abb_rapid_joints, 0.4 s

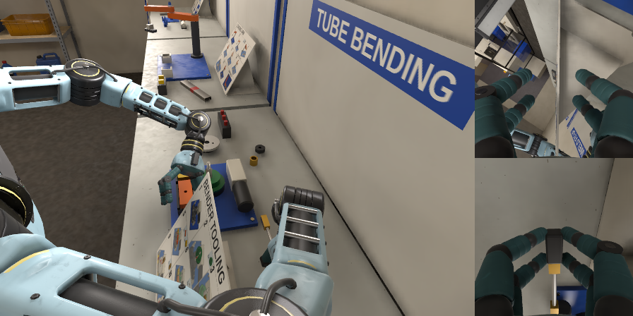R joints 102 68 -122 101 -89 66 64, 458 -349 101, 2 3 -100, -85 52 0, 13, tips 18 -14 130, 19 15 131, -19 15 131, -19 -14 131. L joints 82 10 -111 60 -24 80 14, 390 -61 149, -69 -53 -49, 72 -47 -51, 49, tips 19 33 131, 19 -33 131, -19 -33 131, -19 33 131. Torso joints 737. Base. Camera 147 -520 685, 54 57 -62, 73 -68 2
T_ROB_R: MoveAbsJ [101.9,67.7,-122.4,101.3,-89.0,66.4,63.6], vmax, fine, tool0;
T_ROB_R: g_MoveTo 13.1;
T_ROB_R: Set_thumb [18.3,-14.2,130.2];
T_ROB_R: Set_index [18.6,15.2,131.0];
T_ROB_R: Set_middle [-18.6,15.0,131.0];
T_ROB_R: Set_ring [-18.6,-14.4,130.6];
T_ROB_L: MoveAbsJ [81.7,9.8,-110.7,59.9,-23.7,80.2,14.4], vmax, fine, tool0;
T_ROB_L: g_MoveTo 49.4;
T_ROB_L: Set_thumb [18.6,32.6,131.0];
T_ROB_L: Set_index [18.6,-32.9,130.9];
T_ROB_L: Set_middle [-18.6,-32.7,130.7];
T_ROB_L: Set_ring [-18.6,32.6,130.9];
Set_torso [737.1];
Set_base [0.0,0.0,0.0];

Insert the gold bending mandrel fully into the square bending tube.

T_ROB_R: MoveAbsJ [102.0,67.9,-122.3,101.5,-89.0,66.4,63.6], vmax, fine, tool0;
T_ROB_R: g_MoveTo 0.0;
T_ROB_R: Set_thumb [18.0,7.0,120.0];
T_ROB_R: Set_index [18.6,-21.6,107.1];
T_ROB_R: Set_middle [-18.6,-22.0,107.0];
T_ROB_R: Set_ring [-18.6,18.6,109.4];
T_ROB_L: MoveAbsJ [78.2,7.1,-111.4,62.2,-25.2,73.2,15.1], vmax, fine, tool0;
T_ROB_L: Set_thumb [18.6,32.8,131.1];
T_ROB_L: Set_index [18.6,-32.6,130.9];
T_ROB_L: Set_middle [-18.6,-33.0,130.7];
T_ROB_L: Set_ring [-18.6,32.9,130.9];
Set_base [0.2,0.1,0.0];
